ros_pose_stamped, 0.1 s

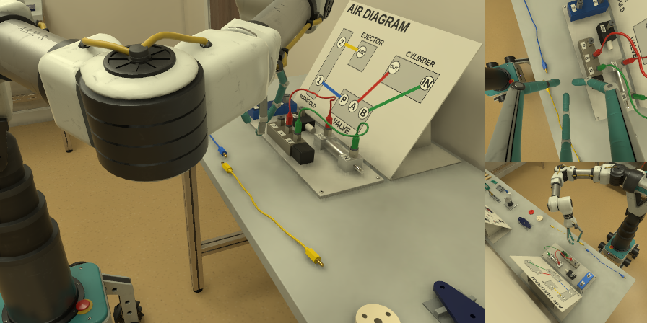R 504 -200 109, 13 31 -94, 67 -72 -15, 29, tips 0 -21 199, 18 10 199, -18 11 200. Base. Camera 162 -897 494, 35 78 -52, 91 -41 0
pose: {position: {x: 0.5045, y: -0.2002, z: 0.1088}, orientation: {x: -0.921, y: -0.350, z: -0.119, w: 0.126}}
gripper: {position: 0.0293}
thumb: {thumb_x: 0.0000, thumb_y: -0.0212, thumb_z: 0.1990}
index: {index_x: 0.0179, index_y: 0.0104, index_z: 0.1994}
middle: {middle_x: -0.0184, middle_y: 0.0106, middle_z: 0.1998}
base: {forward: 0.0000, left: 0.0000, turn_left: 0.000}

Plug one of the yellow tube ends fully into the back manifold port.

pose: {position: {x: 0.4778, y: -0.2074, z: 0.0922}, orientation: {x: -0.947, y: -0.210, z: -0.073, w: 0.234}}
gripper: {position: 0.0295}
thumb: {thumb_x: 0.0000, thumb_y: -0.0211, thumb_z: 0.1990}
index: {index_x: 0.0182, index_y: 0.0105, index_z: 0.1995}
middle: {middle_x: -0.0188, middle_y: 0.0114, middle_z: 0.1990}
